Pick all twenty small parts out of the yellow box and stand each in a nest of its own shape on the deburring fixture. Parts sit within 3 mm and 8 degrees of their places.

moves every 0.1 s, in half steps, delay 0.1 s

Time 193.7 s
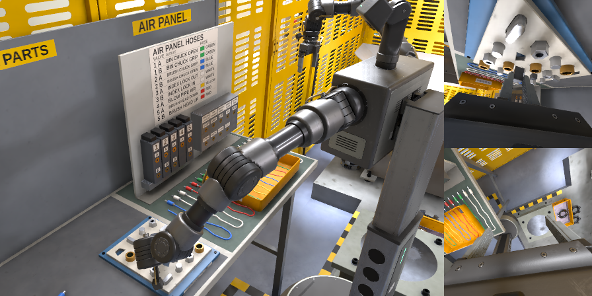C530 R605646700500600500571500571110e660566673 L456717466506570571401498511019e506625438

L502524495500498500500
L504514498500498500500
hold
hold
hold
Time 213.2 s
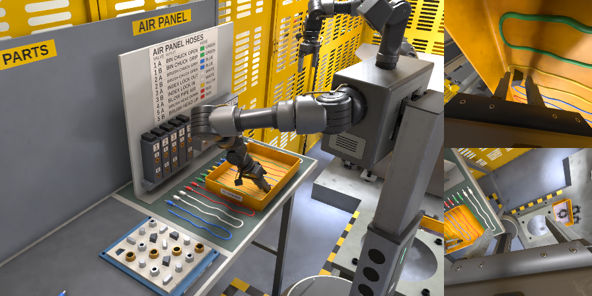C530 R605646700500600500571500571110e660566673 L546729568557582508441534574032e487631518

hold
hold
hold
hold
L499492498
L499480498
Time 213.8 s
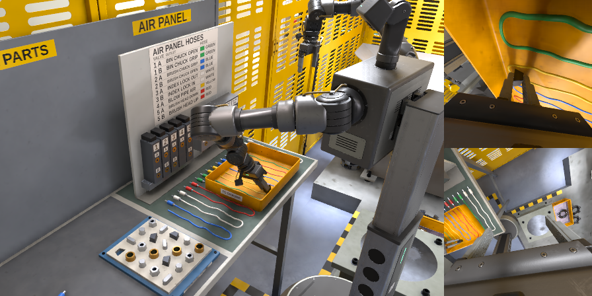C530 R605646700500600500571500571110e660566673 L546729568557582508441534574019e487631518

L494458496499500503500
L483434488495500507500e489442492
L461422474489502514500e488420488
L440424458481502520500e489410490
L421444442475502523500e491432480
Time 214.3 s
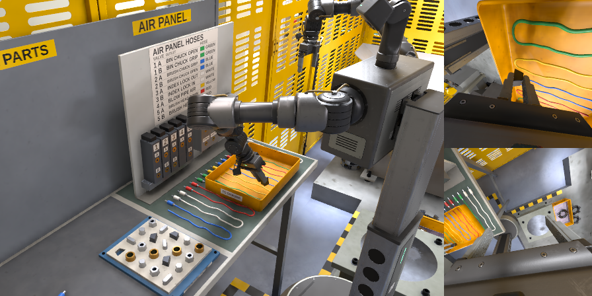C530 R605646700500600500571500571110e660566673 L540715563550587503439533572019e484617515

L405466432474502525500e496452473
L397486427475502527500e496468473
L396498426475502527500e498484477
L396500426474502528500e496490482
L396498426474502528500e499486489
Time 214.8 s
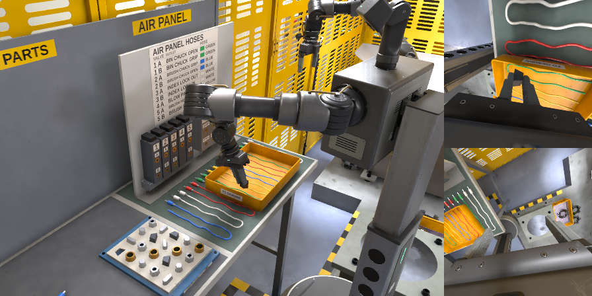C530 R605646700500600500571500571110e660566673 L518710548532594486433533566019e483610510

L396500426474502530500e500484496
L396502426474502530500e499484498
L396500426476502529500e501484502
L393500425476502529500
L395500424477502531500
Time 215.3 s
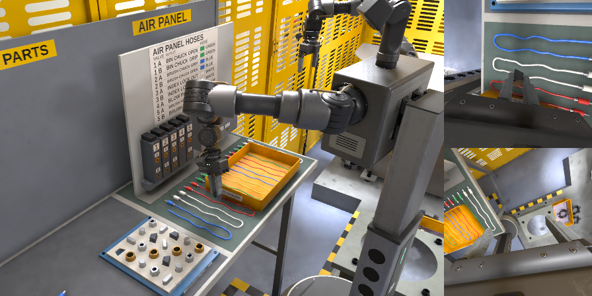C530 R605646700500600500571500571110e660565673 L493710531510594467426529561019e483606508

L395502424475502532500
L393500425475502532500
L393500425477502531500
L395502424477502531500e501510511
L398504425477502531500
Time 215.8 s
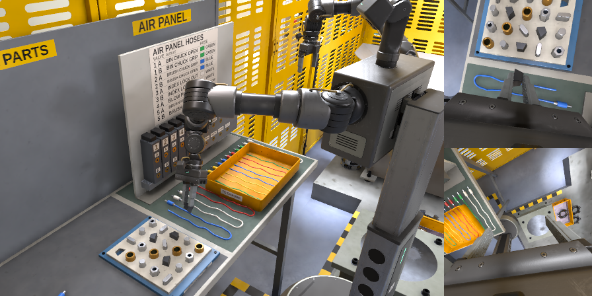C530 R605646700500600500571500571110e660565673 L466711511485585449420520557019e483607508

L396504426477502531500
Re499500498 L396506426477502531500e499544498
L397508427479504530500e500554496
L398510427480504532500e501564488
L397512427480504532500e505572487
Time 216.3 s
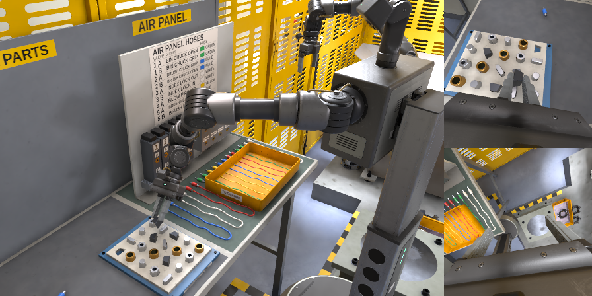C530 R605646700500600500571500571110e660565673 L443712496467570437417511555019e483615508

L399514428480504532500e508584485
L407520431480504527500e514588491
L419524437484502521500e518584496
L438526454491502513500e517568503
L464526471495502509500e514552502
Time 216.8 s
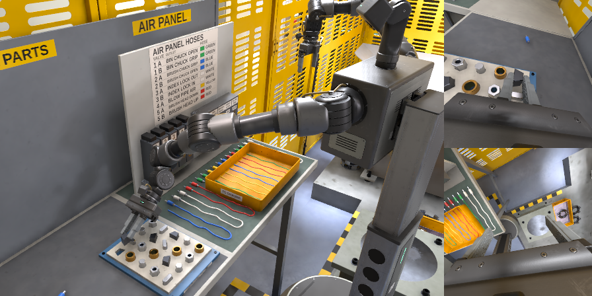C530 R604646700500600500571500571110e660565673 L420718480453551429417501556019e487637507

L486522489
hold
hold
hold
hold
L501508497
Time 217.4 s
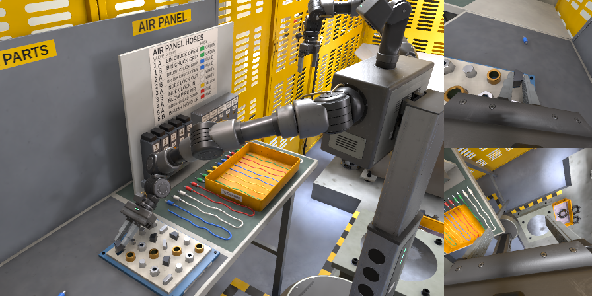C530 R605646700500600500571500571110e660566673 L418720478451550429418500557019e488641507

L501516497
L501522497
L500520500e510524502
L501516502
L500512500500500500510
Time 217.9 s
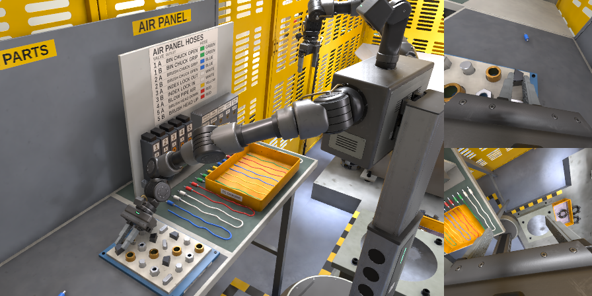C530 R605646700500600500571500571110e660566673 L418725478451550429417500556019e489645508

L500508500500500500508
hold
hold
L499504498
L499494498
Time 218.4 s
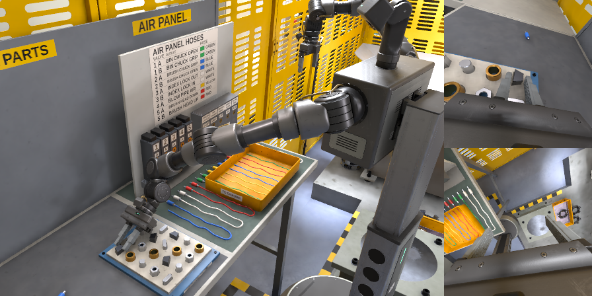C530 R605646700500600500571500571110e659566673 L418725478452552429417500556027e489646508

L499478498
L500452500503500496500
L503434501514500491500
L506430499525500483500
L511440499534500477540
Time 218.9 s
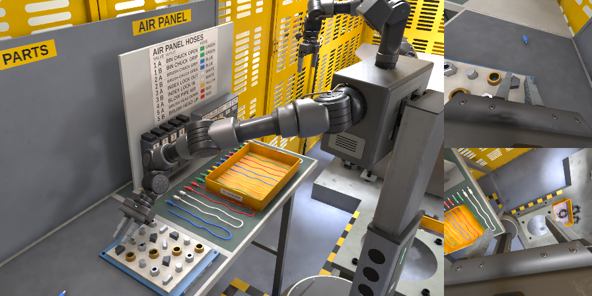C530 R604646700500600500571500571110e659566673 L418716478453557432418500557027e486636502

L515448504538500473540
L520452506542500471540
L527454509542500471500
L530456512543500473500
L536462514542500471500
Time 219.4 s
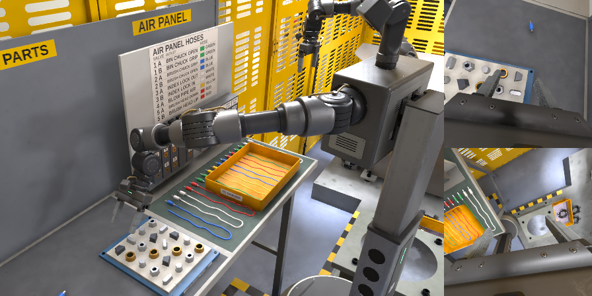C530 R604646700500600500571500571110e659566673 L422704479469583455418500557070e485618480

L539468512542500471500
L544476514542500471500
L547482515540500472500
L545488516537500476500
L541494516534500477500e512490470
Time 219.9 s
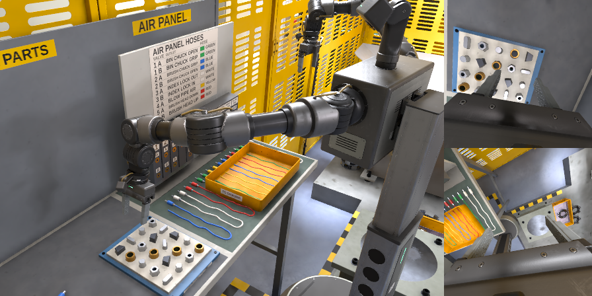C530 R605646700500600500571500571110e660566673 L432697483490598485418500557070e489612466

L535498512525500483500e511488477
L527498509516500488500
L516500506
hold
hold
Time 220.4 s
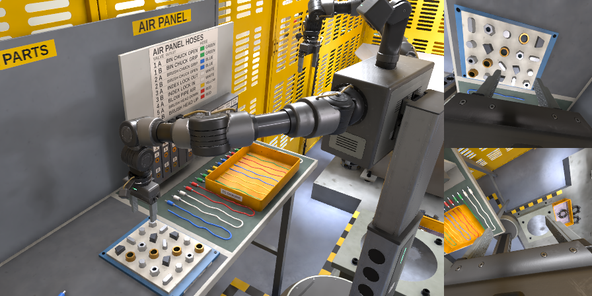C530 R605646700500600500571500571110e660565673 L439697485500600500418500557070e491610460

L502500499
hold
hold
hold
hold
hold
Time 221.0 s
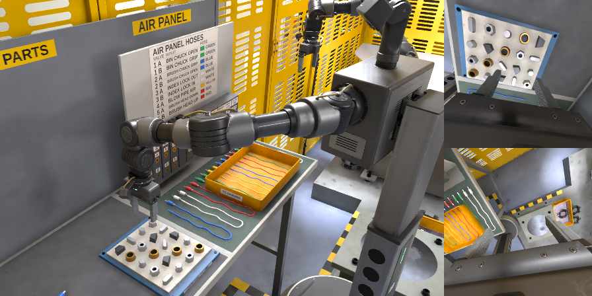C530 R605646700500600500571500571110e660565673 L439697485500600500418500557070e491610460

hold
hold
hold
hold
hold
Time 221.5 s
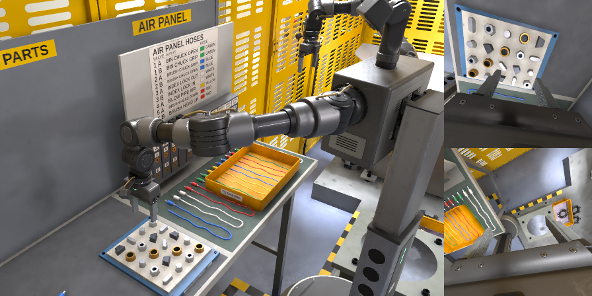C530 R605646700500600500571500571110e660565673 L439697485500600500418500557070e491610460

done
